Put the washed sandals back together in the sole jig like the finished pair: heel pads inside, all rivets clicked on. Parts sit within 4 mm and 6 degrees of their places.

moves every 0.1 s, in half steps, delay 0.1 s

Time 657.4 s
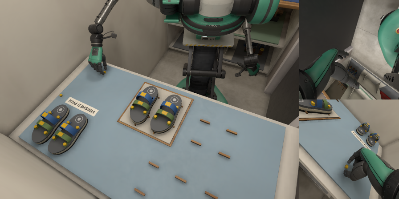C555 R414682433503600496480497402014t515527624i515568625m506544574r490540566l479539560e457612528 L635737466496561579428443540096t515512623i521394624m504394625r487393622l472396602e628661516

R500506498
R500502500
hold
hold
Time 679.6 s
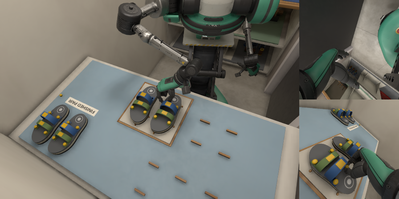C555 R498674367494599488402496521002t514534625i516558626m507544566r490542559l479541553e467602422 L635737466496561579428443540096t515512623i521394624m504394625r487393622l472396602e628661516

R498504500t502513496i502487496m500501498r500501498l500501498
Rt502515495i502485495m500501498
Rt503517495i503484494
Rt503519494i503483493r500500499
R498504498
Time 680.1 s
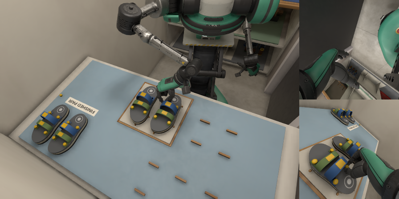C555 R498674367494599488402496521002t514534625i516557625m507545563r490543556l478542551e467603422 L635737466496561579428443540096t515512623i521394624m504394625r487393622l472396602e628661516

R498506498t503518494
hold
R498506500
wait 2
R498502498t503517494i502485494
R498498498t503514496i502488496
R498494498t503512496i502490496
R498490498t503511497i502491497
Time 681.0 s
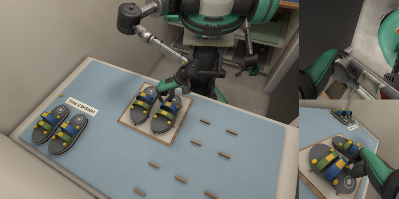C555 R498674367494599488402496521003t514534625i516557626m507545563r490543556l478542551e466602422 L635737466496561579428443540096t515512623i521394624m504394625r487393622l472396602e628661516

Rt503510497i502492497
Rt503509498i501492498
Rt502509498i500493498
Rt502508498m500499501r500500501l500499501
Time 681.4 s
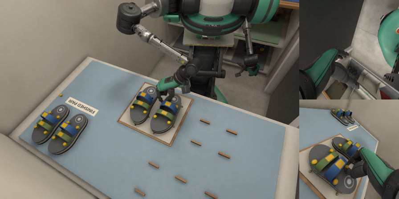C555 R497673367494599488402496521003t515533625i516558626m507545563r490543556l478542551e466602422 L635737466496561579428443540096t515512623i521394624m504394625r487393622l472396602e628661516

hold
R498502498i501493498m500499502
R498508498r500500501l501500501
Ri501494498
Rr500499501
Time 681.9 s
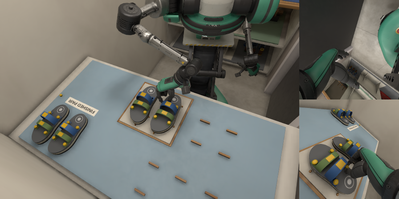C555 R497674367494599488402496521003t514533625i516558626m507544565r490543558l479541553e466603422 L635737466496561579428443540096t515512623i521394624m504394625r487393622l472396602e629661516

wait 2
Rt501504499i500497499
Rt500499500i500499500r500501500
Ri500501500
Rt501499500i500502500
Rt501498500i500503500
Rt501497500i500503500
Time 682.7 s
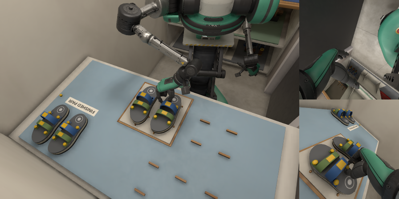C555 R497674367494599488402496521006t514531625i516559626m507544565r490543558l479541553e466603422 L635737465496561579428443540096t515512623i521394624m504394625r487393622l472396602e628661516

Rt500494500i499507500m500500502r500499503l500499502
Rt500497500m499501504r500498504l500500503
Rm499500504r499500503l500500503
Rm499500504r500500502l500500503
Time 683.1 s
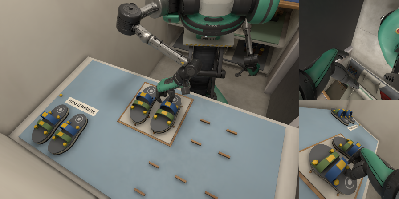C555 R497674367494599488402496521014t514526625i515566626m506544568r490541562l479541555e466603422 L635737466496561579428443540096t515512623i521394624m504394625r487393622l472396602e628661516

Rm500500502r500500502
Rm500500502r500500502
Rm500500502r500500502l500499501
Rm500500502
Rm500500502r500499501l500499501
Rm500500502r500499501l500500501
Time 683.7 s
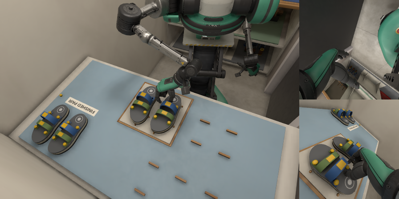C555 R497674367494599488402496521014t514527625i515567626m506544573r490541565l478540559e466603422 L635737466496561579428443540096t515512623i521394624m504394625r487393622l472396602e628661516

Rt501501499r500499501l500500501
R500498502
R502492502
R502484504
R500476504
R491466505500502500500e497470512
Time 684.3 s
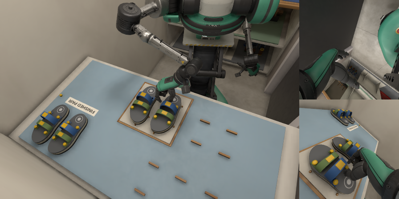C555 R497672368494599488402496521013t515528624i515567626m506544574r490540566l478540559e466602423 L635737466496561579428443540096t515512623i521394624m504394625r487393622l472396602e628661516

R479456506e495454522
R463450510498502500500e482460532
R446452514498504500500e467476542
R431464520e458490549
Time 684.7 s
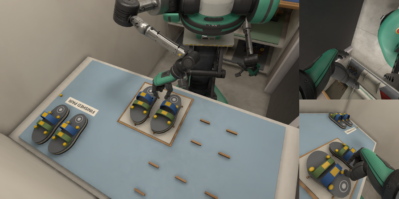C555 R492662369494599487403497523013t515528624i515567626m506544574r490540566l478540559e462594429 L635737466496561579428443540096t515512623i521394624m504394625r487393622l472396602e629661516

R419478523500504500500
R408494525500504502500
R402500525500504502500
R402502525e456514565
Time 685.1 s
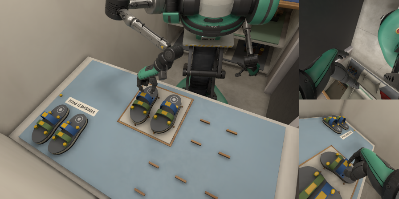C555 R473658374493599487403497525013t515528624i515567626m506544574r490540566l478540559e451596442 L635737466496561579428443540096t515512623i521394624m504394625r487393622l472396602e628661516

R402502527500504500500e458522567
R400502528498504502500e462530566
R396506526498504502500e468530563
R394510524498504502500e475528559
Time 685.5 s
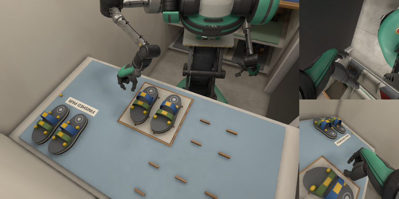C555 R452659380493599486404497528013t515528624i515567626m506544574r490540566l478540559e443601456 L635737466496561579428443540096t515512623i521394624m504394625r487393622l472396602e628661516

R397514522500504502500e480528552
R401516520500504502500e484526546
R403516519e487526539
R405516519500504502500e490530535
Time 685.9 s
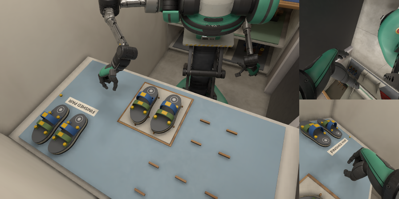C555 R430662384492599486405497530013t515528624i515567626m506544574r490540566l478540559e439607467 L635737466496561579428443540096t515512623i521394624m504394625r487393622l472396602e628661516

R403514521e492530533
R401514520498504502500
R401512518
R403512519498504502500
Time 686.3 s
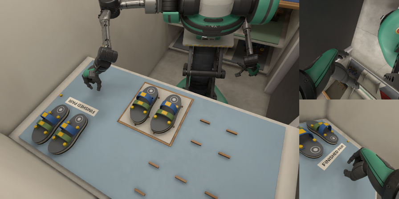C555 R409666388492599486406497533013t515528624i515567626m506544574r490540566l478540559e438612473 L635737465496561579428443540096t515512623i521394624m504394625r487393622l472396602e629661516

R403516519
R401516518500504502500
R399516518500504504500
R401516516498504504500
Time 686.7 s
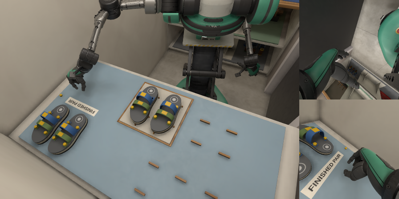C555 R388669393491599486406496535013t515528624i515567626m506544574r490540566l478540559e438614473 L635737466496561579428443540096t515512623i521394624m504394625r487393622l472396602e628661516

R408516515
R418518510498502502500
R429520508
R443522505
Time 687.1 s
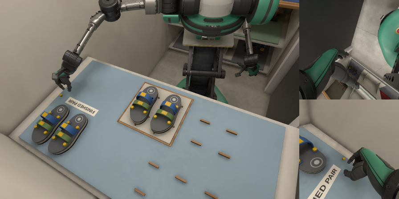C555 R369673396490598486407496537013t515528624i515567626m506544574r490540566l478540559e438614467 L635737466496561579428443540096t515512623i521394624m504394625r487393622l472396602e628661516

R459524503
R474522501
R486514496
R492508497
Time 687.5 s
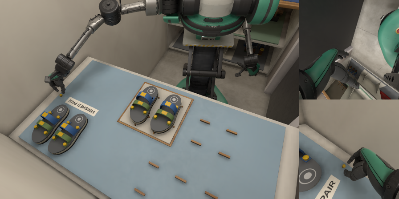C555 R360678397490598485407496537013t515528624i515567626m506544574r490540566l478540559e439616462 L635737466496561579428443540096t515512623i521394624m504394625r487393622l472396602e628661516

hold
hold
hold
hold
R498510498
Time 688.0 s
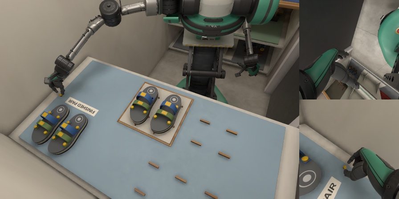C555 R360679397489598485407496537013t515528624i515567626m506544574r490540566l478540559e439616462 L635737466496561579428443540096t515512623i521394624m504394625r487393622l472396602e628661516

R495518495502500502500
R494518497
R498514500
R500508500
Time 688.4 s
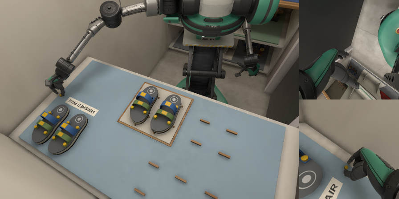C555 R359682396489598486407494537013t515528624i515567626m506544574r490540566l478540559e440617459 L635737465496561579428443540096t515512623i521394624m504394625r487393622l472396602e628661516

R500504500
R500502500
hold
hold
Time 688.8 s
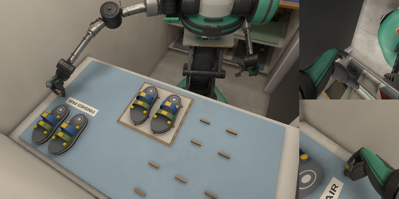C555 R359683396489598486407495537012t515529624i515567626m506544574r490540566l478540559e440617459 L635737466496561579428443540096t515512623i521394624m504394625r487393622l472396602e628661516

R500502500t499499501
R500504500
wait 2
Rt499502500i500495499
R498504502500500500500t500504500i501493500
Rt500505500
Rt500505500i501495500
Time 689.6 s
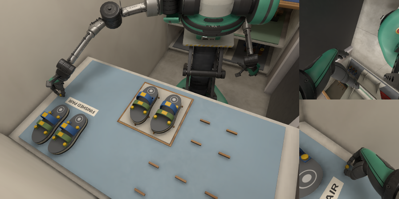C555 R359683396489598485407495537007t515531625i516561626m506544574r490540566l478540559e440617459 L635737466496561579428443540096t515512623i521394624m504394625r487393622l472396602e628661516

Rt500505500i501494500
Rt499505500i500494500
Rt500503499i500497499
Rt500507497i501493497m500500498r500500498l501500499
